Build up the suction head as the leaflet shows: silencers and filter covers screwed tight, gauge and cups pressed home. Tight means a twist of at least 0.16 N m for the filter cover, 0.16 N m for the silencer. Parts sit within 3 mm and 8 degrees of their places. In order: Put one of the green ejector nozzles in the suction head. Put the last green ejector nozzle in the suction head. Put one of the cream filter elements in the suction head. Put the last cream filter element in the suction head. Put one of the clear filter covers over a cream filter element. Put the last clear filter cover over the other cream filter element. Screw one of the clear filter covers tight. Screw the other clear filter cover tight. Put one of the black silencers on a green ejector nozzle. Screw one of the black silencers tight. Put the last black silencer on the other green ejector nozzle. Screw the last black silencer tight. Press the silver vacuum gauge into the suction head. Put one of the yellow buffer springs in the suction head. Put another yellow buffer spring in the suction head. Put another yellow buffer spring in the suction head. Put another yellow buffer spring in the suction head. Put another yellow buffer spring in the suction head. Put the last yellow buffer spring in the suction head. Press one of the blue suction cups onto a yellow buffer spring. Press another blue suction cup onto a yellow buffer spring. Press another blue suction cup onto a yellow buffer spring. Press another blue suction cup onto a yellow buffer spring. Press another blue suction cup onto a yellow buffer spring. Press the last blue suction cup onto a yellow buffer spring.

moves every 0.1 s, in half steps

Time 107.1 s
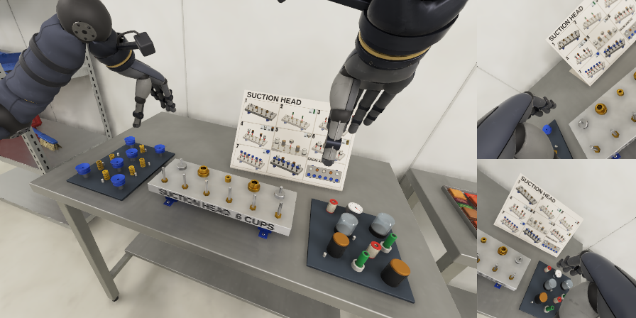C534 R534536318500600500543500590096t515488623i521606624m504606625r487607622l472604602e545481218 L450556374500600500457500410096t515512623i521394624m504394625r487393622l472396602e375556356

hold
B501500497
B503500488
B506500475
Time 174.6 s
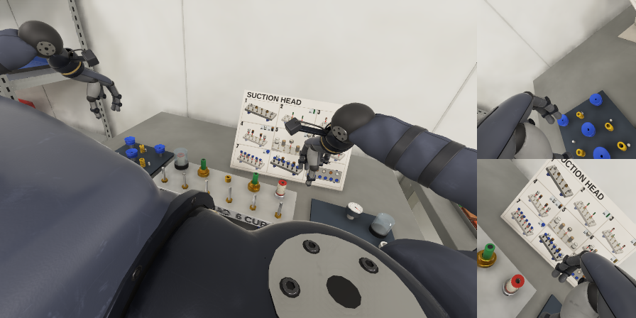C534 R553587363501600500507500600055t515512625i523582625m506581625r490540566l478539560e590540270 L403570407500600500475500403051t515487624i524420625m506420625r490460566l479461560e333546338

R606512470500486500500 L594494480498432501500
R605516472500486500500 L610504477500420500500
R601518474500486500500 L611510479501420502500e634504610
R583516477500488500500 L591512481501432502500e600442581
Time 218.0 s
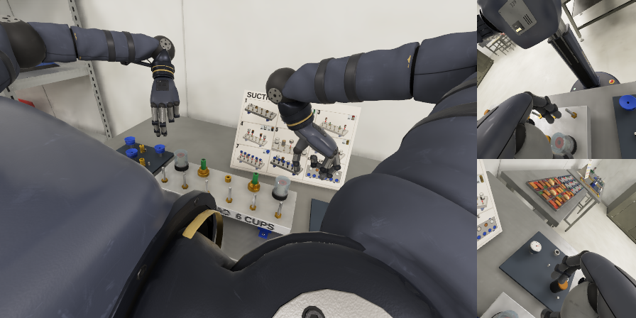C534 R550578354500600500598500481047t515516624i524578625m506578625r490540567l478539559e570505302 L444575397500600501470499595054t515488624i524418625m506419625r490460566l478461559e385522372

R556498446499464498500 L440468511500402500500e380492461
R559504447499464498500e556526408 L440472511499402498500e383490450
R559508449500464500500 L441474513499400498500e389492442
R557512450500464500500 L441474513500402500500e394498433
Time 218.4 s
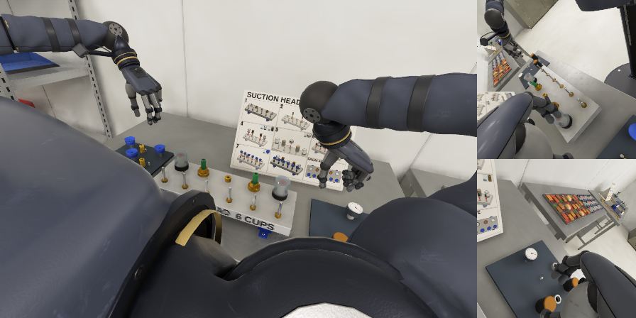C534 R561579345500600500600500505047t515516624i524578625m506578625r490540567l478539559e582509281 L433569400500600500418500557054t515488624i524418625m506419625r490460566l478461559e359520362

R555514449500464500500e543556392 L439476513500402500500e405498428
R555516449500464500500e538578383 L437480514500402500500e415502425
R555518449500464500500e525584376 L439482512500402500500e423508424
R555520449499462498500e510586375 L439486512500402500500e435512429
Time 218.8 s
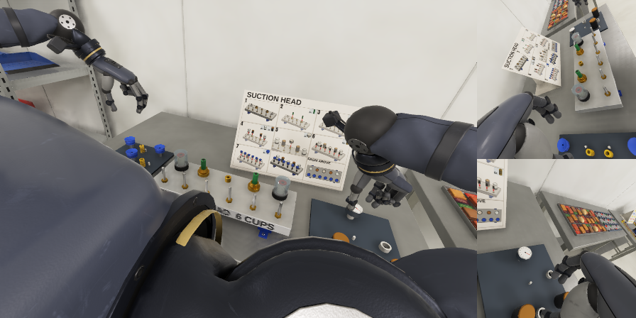C534 R574583332499600500594501535047t515516624i524578625m506578625r490540567l478539559e590524256 L418564403499600500403499478054t515488624i524418625m506419625r490460566l478461559e341521346

R555522449499462498500 L437490514500402500500
R557524450499464498500 L438496516500402500500
R556526452500464500500 L438504516500402500500
R554532453500464500500 L442518515500408500500
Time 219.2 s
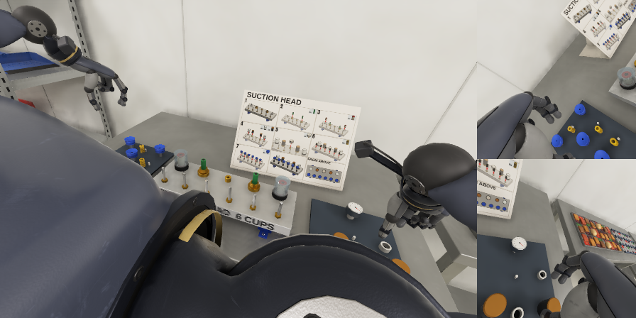C534 R586588321500600500580500560047t515516624i524578625m506578625r490540567l478539559e586541230 L404564406500600500442500418054t515488624i524418625m506419625r490460566l478461559e331525334

R550538454502464499500 L452528514500422500500
R546546460500466500500e457552426 L471536509501454502500
R538550467500470500500e464536447 L489538504
R524548482500482500500e480516471 L496524501
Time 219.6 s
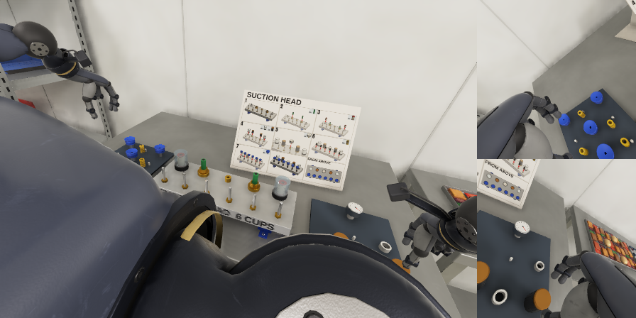C534 R595598313500600500564500577047t515516624i524578625m506578625r490540567l478539559e577551214 L399571408500600501467501406054t515488624i524418625m506419625r490460566l478461559e329529332

R510540492 L500510500
R502522499 L500502500498500501500
R500506500
hold
hold
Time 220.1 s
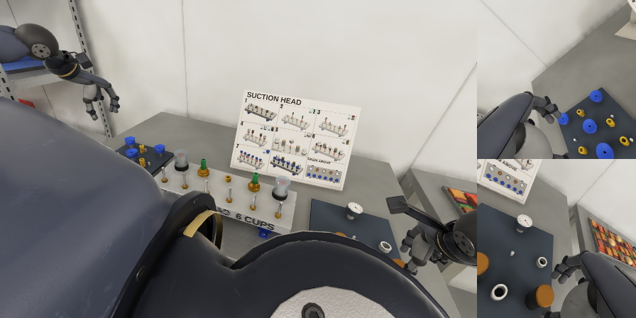C534 R596602313500600500564500577047t515516624i524578625m506578625r490540567l478539559e577551213 L399572408500600500467500406054t515488624i524418625m506419625r490460566l478461559e329529332

R501518502
R501534504
R501540504e509480508
R499538503e511472507
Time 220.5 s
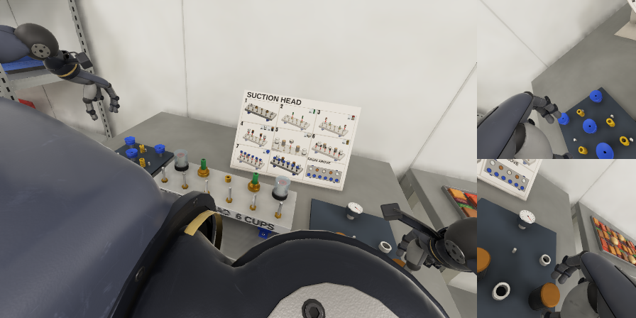C534 R596608313500600500564500577047t515516624i524578625m506578625r490540567l478539559e578549214 L399572408500600500467500406054t515488624i524418625m506419625r490460566l478461559e329529332

R500524500
hold
hold
Rt500504500i500496500m500496500
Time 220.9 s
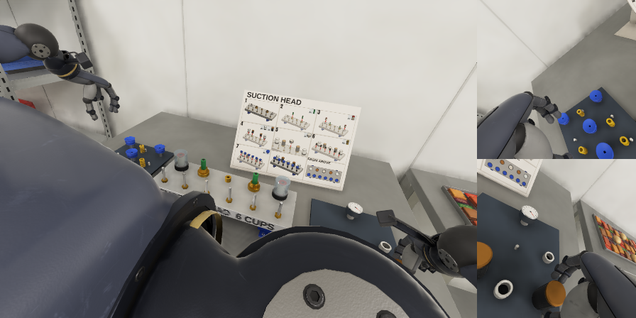C534 R596611313500600500564500577047t515516624i524578625m506578625r490540567l478539559e579547215 L399572407500600500467500406054t515488624i524418625m506419625r490460566l478461559e329529332

Rt500505500i500495500
Rm500496500
Rt500504500i500496500m500496500
Rt500503500i500496500m500496500
